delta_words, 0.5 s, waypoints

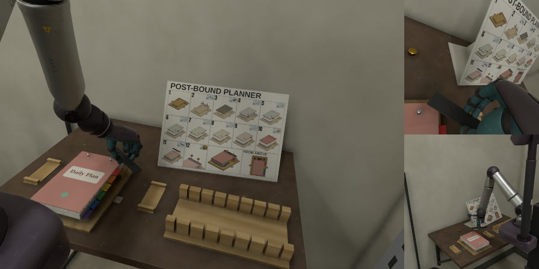R -195 482 606, 2 100 -1, 74 -1 68, 18, tips 15 30 124, 24 63 125, 6 63 125, -10 42 56, -22 42 51. Base. Camera 592, 4 53 84, 100 -7 0

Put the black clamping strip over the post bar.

R left 75 down 5 away 40 tipnear 1 ccw 25 close 15t502525491i497487496m500488495r500500500l500500500 B500500500
